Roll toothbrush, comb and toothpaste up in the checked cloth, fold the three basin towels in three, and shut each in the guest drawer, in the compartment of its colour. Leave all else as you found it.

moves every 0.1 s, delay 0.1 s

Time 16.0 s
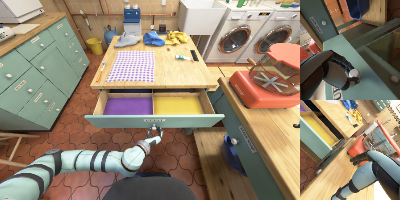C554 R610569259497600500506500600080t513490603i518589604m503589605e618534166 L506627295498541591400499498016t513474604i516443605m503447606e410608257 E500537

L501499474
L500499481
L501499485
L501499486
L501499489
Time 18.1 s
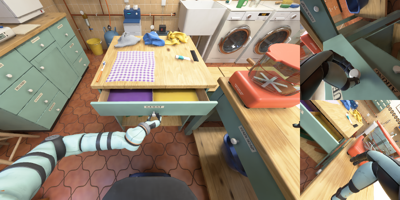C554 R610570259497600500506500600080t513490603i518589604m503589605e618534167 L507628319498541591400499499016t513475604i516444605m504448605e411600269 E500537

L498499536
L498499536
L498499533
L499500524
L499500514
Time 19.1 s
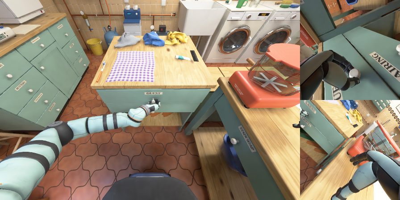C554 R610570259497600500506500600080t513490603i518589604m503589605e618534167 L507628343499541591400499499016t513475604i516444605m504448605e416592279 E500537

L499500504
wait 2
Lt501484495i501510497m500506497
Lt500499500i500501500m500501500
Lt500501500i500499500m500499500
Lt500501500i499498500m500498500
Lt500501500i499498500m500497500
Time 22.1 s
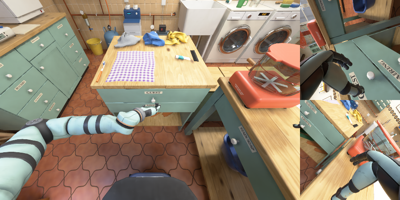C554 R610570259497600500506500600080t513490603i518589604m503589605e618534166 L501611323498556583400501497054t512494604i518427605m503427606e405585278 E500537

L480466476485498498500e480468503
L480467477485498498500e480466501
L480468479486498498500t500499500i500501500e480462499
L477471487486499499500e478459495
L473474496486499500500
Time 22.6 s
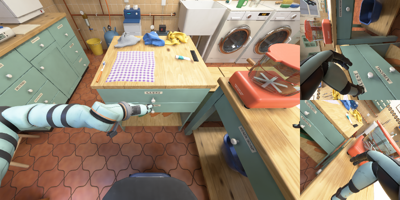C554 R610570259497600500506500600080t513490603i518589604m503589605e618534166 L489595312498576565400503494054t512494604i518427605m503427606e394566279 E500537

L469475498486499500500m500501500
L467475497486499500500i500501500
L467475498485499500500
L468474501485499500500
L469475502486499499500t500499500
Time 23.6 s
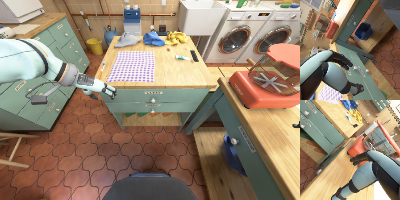C554 R610570259497600500506500600080t513490603i518589604m503589605e618534166 L456573311496598519400498492048t512491605i518430605m503429605e375533258 E500537

hold
L500498500500500500500
L500497500
R500495498 L499493499
R500488498e503492500 L499487498501500500500e500496499
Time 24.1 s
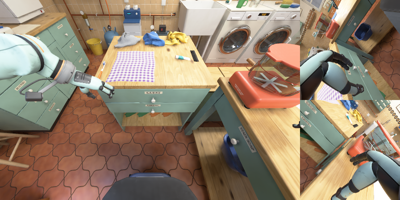C554 R610570259497600500506500600080t513490603i518589604m503589605e618534166 L456572311496598518400498492049t512492604i518430605m503429606e374532257 E500537

R499482498501500500500e506485500 L499482498e501491498
R500478497e508479500 L500477498e502486498
R500475497e508476502 L500474498e503484499
R500474499e508477503 L499474499e503484498
R499476500e507479503 L500477500e503484498
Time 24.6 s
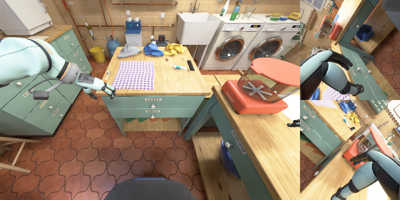C551 R610571266497600501506499600080t513490603i518589604m503589605e620538173 L455572317496598519400498492049t512492604i518430605m503429606e375538263 E500537

R499480500e506480502 L500481500e503485498
R500481499e506481501 L499481499501500500500e502485498
R500480499e506480501 L500480498e502484497
R499480499e505479501 L500480499e503483498
R499481499e505481502 L500481499e503485499
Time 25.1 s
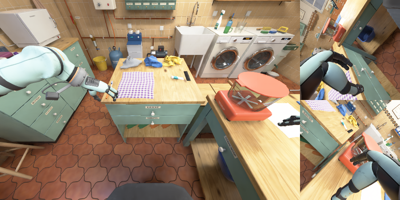C547 R610574273497600501506499600080t513490603i518589604m503589605e624541181 L456575325496598520400498491049t512492604i518430605m503429606e377543269 E500537

R500480500e505482502 L499481500e503485499
R500480500e504481502 L499481500e503484498
R499482499e504483501 L500483499e503486499
R499482499e504483501 L500482499e503486499
R500481499e504482501 L499481499e503485499
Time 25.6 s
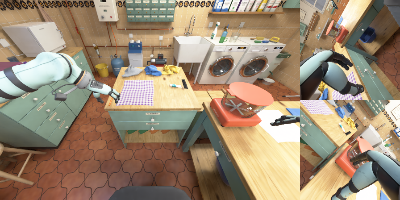C544 R610576280497600501506499600080t513490603i518589604m503589605e626543188 L456578331496598520400498491049t512492604i518430605m503429606e378547274 E500537

R500480499e504482502 L499480499500500500500e503484499
R500480499e504482502 L500480500e503484499
R499480500e504481503 L500481500499500500500e503484499
R499482500e504481503 L499484499e503484498
R500488500e503487502 L499489499e502490498
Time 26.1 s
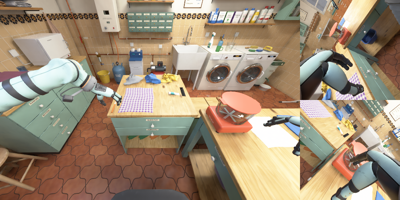C542 R610579286497600501506499600080t513490603i518589604m503589605e628546195 L456581337497598519400498491049t512492604i518430605m503429606e380551279 E500537

R499494499500500500500e501496502
R499497499e500501502
Re500503502 L500498500
R499497500500500500500
hold
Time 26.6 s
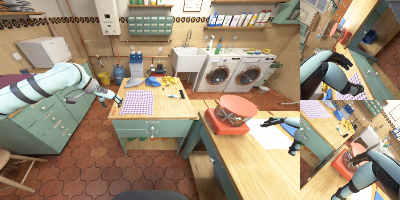C541 R610581288497600501506500600080t513490603i518589604m503589605e629547197 L456583339496598518400498491049t512492604i518430605m503429606e381552280 E500537

hold
B503501500
L499498499 B510503500
R499498501 B519506500
B529510500
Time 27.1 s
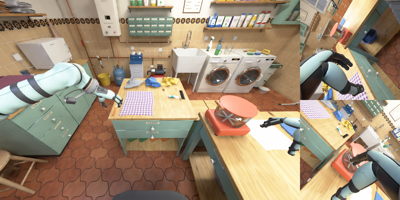C541 R610581289497600501506499600080t513490603i518589604m503589605e629547198 L455583339496598519400498491049t512492604i518430605m503429606e380553281 E500537

B538513500
B545516501
B551518501
B556519500
B560520500
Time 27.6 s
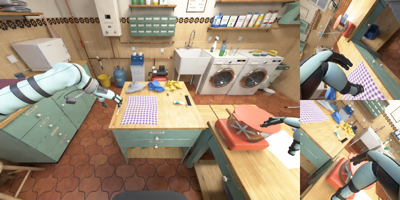C541 R610581288497600501506500600080t513490603i518589604m503589605e630547194 L455583339496598519400498491049t512492604i518430605m503429606e382552277 E500537

B561521501
B562522501
B561521501
B558520500
B553518500
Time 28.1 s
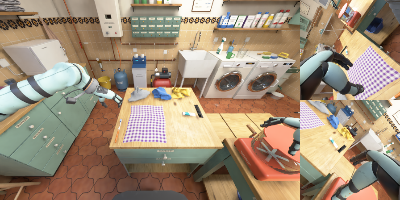C541 R610581288497600500506500600080t513490603i518589604m503589605e630547193 L456583339496598518400498491049t512492604i518430605m503429606e382552276 E500537

B547516501
B540514501
B533511500
B523508500
B514505500
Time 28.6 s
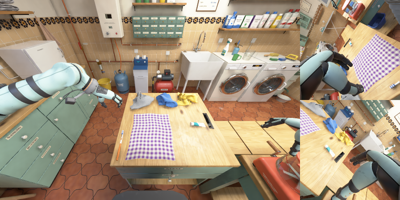C541 R610581287497600500506500600080t513490603i518589604m503589605e630547194 L456583338497598518400498491049t512492604i518430605m503429606e381552277 E500537

hold
hold
B500500500
E497511
E489535
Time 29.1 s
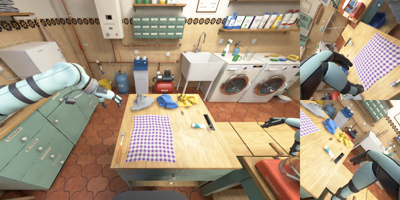C541 R610581288497600501506499600080t513490603i518589604m503589605e629547198 L455582339496598519400498491049t512492604i518430605m503429606e380552281 E500537

E481558
E478566
E483551
hold
hold
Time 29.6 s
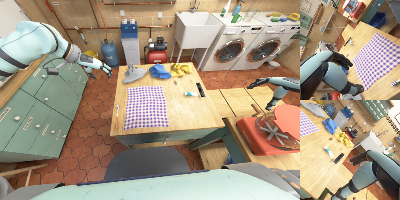C557 R604575301497600500497500600080t513490603i518589604m503589605e631541212 L446577338495598518401498483049t512492604i518430605m503429606e376546273 E495553

hold
hold
hold
hold
hold
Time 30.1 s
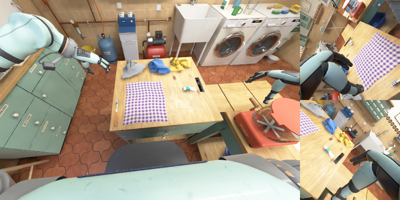C558 R604575302497600500497500600080t513490603i518589604m503589605e631540213 L445577338495598518402498482049t512492604i518430605m503429606e376546273 E494554

R500499499
R501501500500502501500
R504504503499505503500e502508503
R506508506499508505500e502516507
R507512508499511507500e502519508
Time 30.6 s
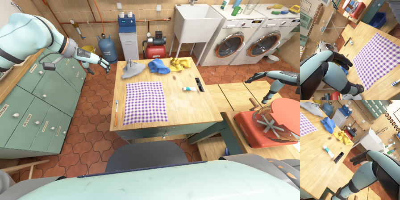C558 R605577303493600500502501600080t513490603i518589604m503589605e632542214 L445577338495598518402498482049t512492604i518430605m503429606e376546273 E494554

R507517511498513508500e503523511
R507520514497515509500e503525516
R505525517496516510500e502528521 Le500502500
R501528521495517510500e501530525
R496529525495517509500e499528531
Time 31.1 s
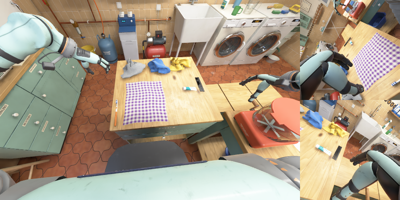C558 R607588312475597498528510595080t513490603i518589604m503589605e633555222 L445576338495598518402498482049t512492604i518430605m503429606e376546273 E494554

R492531528494517507500e497529536
R488529531494517505500e495525541
R484528533495516504500e492521543
R481525534496516501500e490517545
R480520534497515498500
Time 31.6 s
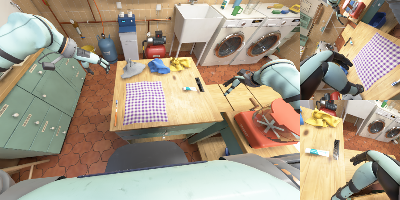C558 R600605329463593496555525580080t513490603i518589604m503590605e631569243 L445577338495598518402498482049t512492604i518430605m503429606e376546273 E494554

R480515534498513495500e487506547
R481509533500512493500e486499545
R484504531502512492500e485495541
R487498529504511491500e485492537
R491494526505509491500e486490532
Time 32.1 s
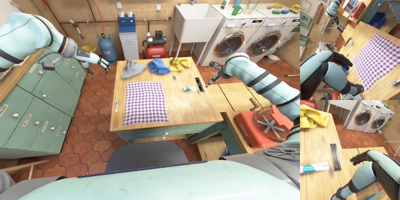C558 R591613349474596502575519563080t513490603i518589604m503590605e625570268 L445577338495598518402498482049t512492604i518430605m503429606e376546272 E494554

R493492522506508491500e488490527
R495490518506506492500e489490522
R497491514505505494500e491492517
R499492509504504495500e494494512
R499495504e496497507
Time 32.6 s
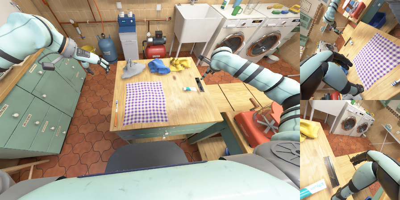C558 R588609361489599513584502553080t513490603i518589604m503590605e619564281 L445577338495598518402498482049t512492604i518430605m503429606e376546272 E494554

hold
R500498499
hold
hold
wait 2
R500497498
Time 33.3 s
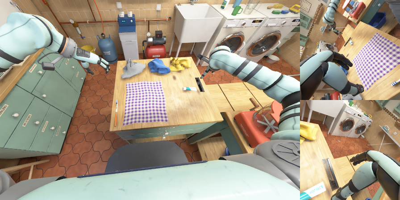C558 R588609362491599514585501553080t513490603i518589604m503590605e618563283 L445577338495598518402498482049t512492604i518430605m503429606e376546272 E494554

hold
hold
hold
Rm500499500
Ri498500500m500484499
Ri496500500m500463488
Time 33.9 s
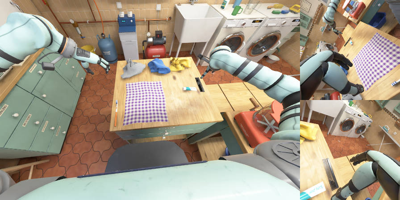C558 R588608361491599514585501553080t513490603i518589604m503589605e618563283 L445577338495598518402498482049t512492604i518430605m503429606e376546272 E494554

Ri496500500m501452468
Ri497500500m502462463
Rm502482471
hold
Rm500498494
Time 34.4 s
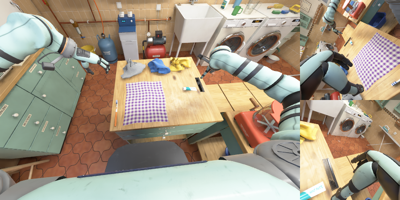C558 R588608361491599514585501553061t513490603i513589604m505537568e618563283 L445577338495598518402498482049t512492604i518430605m503429606e376546272 E494554

Rm500500496 Li500501500m500501500
R502503501501504500500t500501500i500499500 L500508496499500500500t500497500i500502500
R505510505501510500500t500511503i500489503m500500497 L501522491496501499500t501492500i500505500m500503500
R507515508502513500500t500502501i500498501m500500499 L501530489495502499500t500498500i500501500m500501500
R507516508502514500500t500506501i499495501 L501532488495502499500t500493499i500505499m500504499
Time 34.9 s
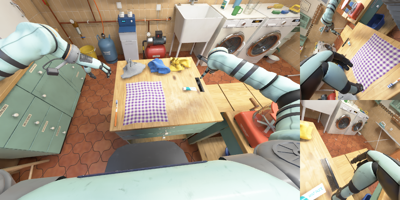C558 R590612364492598516590500544054t513494605i513584605m505537562e617565284 L446583336496599514401498483043t513488605i518433605m503431606e376548272 E494554

R507516507502514501500t500503498i499497497 L502532487494502499500t500501500i501500500m500502500
R507515507502514501500t500504499i499496499 L502532488494502499500i500501500m500501500
R508515507502514500500t500506495i500493491 L502532488494502499500t500501500m500501500
R507514508502514500500t499505493i500497494 L501532488495502499500
R506515507502511500500t500504494i501497494 L501531488496501499500t500497500i500502500
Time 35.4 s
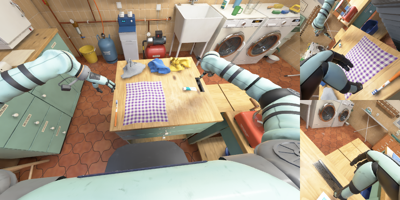C558 R594622369496598520598501518043t513500603i512576602m505537562e610571289 L447603329498600503401498487041t513487604i518434605m503433605e376557270 E494554

R504515505502507499500t500504493i500497494 L499530489498501499500t500493500i500504500m500503500
R503515503501505500500t500504493i500496494 L499530489500501500500t500498500i500501500m500501500
R502515502501505500500t500505496i500496498 L500529488t500501500
R502514502501505500500t500510499i501492500m500500498 L500529488500501500500i500499500m500501500
R501514503501504500500t500501498i500498497m500500501 L499531489500502500500t500501500
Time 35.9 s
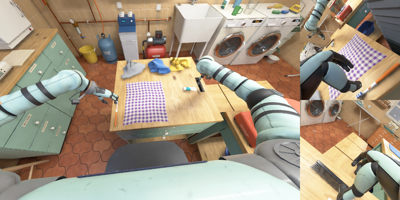C558 R596631373498597523600500505033t513508593i513571594m505537562e604576293 L447621323498600501401498489036t513484604i518436605m503435605e376567266 E494554

R501515503501504500500t500503499i500499499m500500501 L500532489i500501500
R501515503501505500500t500505500i500495499m500500499 L500530489500501500500
R501510502t500500498i500500499m500501500 L500521492
R501503500t500503499i500496498m500500499 L500508496
Rt501511495i502489494m500500498 L500500498
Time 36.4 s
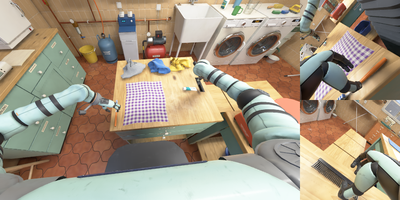C558 R597639375500597524600501498025t513513592i513565593m505537562e598580295 L447636318499600500400499491036t513485604i518436605m503436605e377576262 E494554

Rt500498498i500502499m500500501
Rt500496499i500503500m500500501
R500504500t500491501i499509502 L500504499
R500512501500501500500t500496501i500503501 L499513499
R500517502t499497500i499504500 L499518499
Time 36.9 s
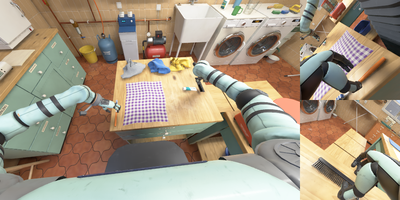C558 R597641375500597524600501498028t513511591i513567591m505537562e597580295 L446638319499600501400499491036t513485604i518436605m503436605e377576262 E494554

R499518503 L500519499
R500513502 L500514498
R500508500t500499500i500501500 L500509497
R499506499 L501505498
R499506499 L501503498
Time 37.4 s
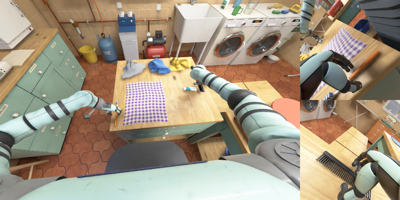C558 R597649376500597523600501497031t512509591i513570591m505537562e592583297 L446646318499600500400499491036t513485604i518436605m503436605e379582261 E494554

R500504499 L500502499
hold
L501499499
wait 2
Lt500501500
L501499500
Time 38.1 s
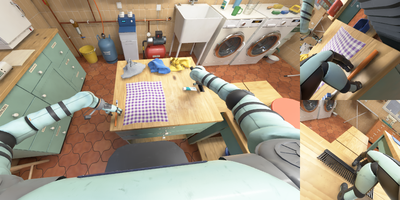C558 R597651377500597524600501497031t513509591i513570591m505537562e591584298 L447647318499600501400499491036t513485604i518436605m503436605e380582261 E494554

hold
L501500500
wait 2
Rt500503500i500497500 Lt500497500i500503500m500503500
Rt501505500i501495500 Lt500495500i500504500m500505500
R500501499500500499500 Li500505500
Rt501506500i501495500 Li500504500m500505500
Ri500495500 Lt500495500i500504500m500505500
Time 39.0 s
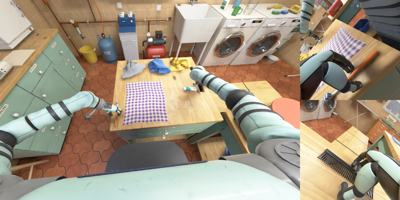C558 R597651377500597524600501497027t513512591i513566591m505537562e590584298 L447647318498600501400499491031t513484604i518440605m503440605e380583262 E494554

Ri500495500 Li500504500
Rt500503500i500495500 Lt499495500i500504500m500505500
Ri501495500 Lt499494500i500504500m500505500
Rt500502500i501495500 Li500504500m500505500
Rt499499500i500499500 Lt500493499i500504500m500505500
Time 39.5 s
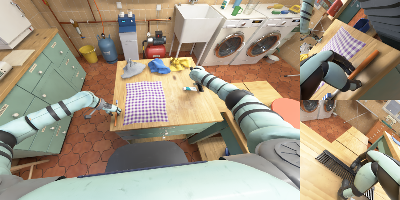C558 R597651377500597524600500497019t514516590i514559591m505537562e590584298 L447647318498600501400498491023t513482605i518445605m503447605e380582262 E494554

Rt499502500i500498499m500500498 Lt500492499i500505500m500505500
Rt499503499i500497498m500500497 Li500505500m500505500
Rt500505499i501495498 Lt500494500i500505500m500505500
Rm500500497 Lt500495500i500505500m500505500
Ri501494499m500500497 Lt499500500i500505500m500500499
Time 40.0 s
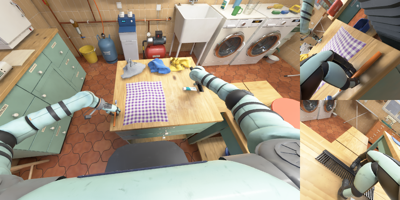C558 R597651377501597524600500497018t514517590i514559591m505537560e590584298 L447647318498600501400498491010t513476605i518452605m503454605e380582261 E494554

Lt500498500i500505500m500501500
Rm500500497 Lt500493498i500502499m500502499
Lt501489497i500504497m500504498
hold
Rm500500498 L500499500t501488497i499506497m500506498
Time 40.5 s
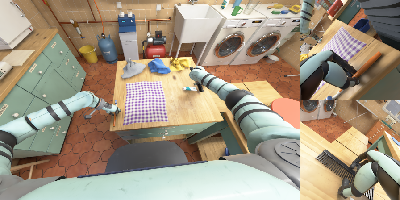C558 R597651377501597524600500497018t514517591i514559592m505537556e590584298 L447647318499600501400499491007t513475605i518455606m503455606e380582262 E494554

R500496499 L500495499
R500493499 L501491499
R500491498t499502499m500501499 L501489499
R500489497t499501499i500496498 L500488499
R500484497t499500499m500500501e507492500 L500485499
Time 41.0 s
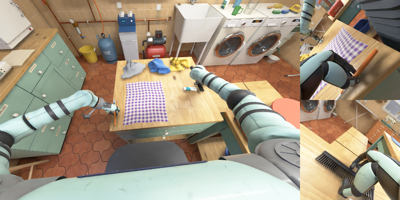C558 R596649376501597524600500497018t514518591i514559592m505537554e591583297 L447644318498600501400499491006t513474605i517454606m502456606e379581261 E494554

R500481497m500499503 L500483498
R499479498 L499482498
R499481499 L499484499
R500488499 L500490499
Lt499489497i500507497
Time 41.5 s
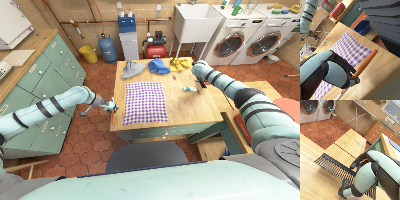C558 R596640376501597524600500497018t514517590i514558591m505537556e596580297 L446636318498600501400499491006t513474605i517454606m502456606e377576262 E494554

hold
hold
hold
hold
hold
hold
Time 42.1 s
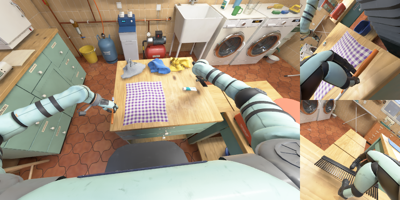C558 R596639376501597524600500497018t514517590i514558591m505537556e596579296 L446636318499600501400499491006t513474605i518455605m502456606e377576262 E494554

R486496493500493500500 L499498500500494500500
R473493488500487500500 L499497500499487500500
R470493484500485500500 L499496500499485499500
R468495483500484501500t500502500m500500501 L499496500499485499500
R468496484500484501500e508500494 L499496500499485499500
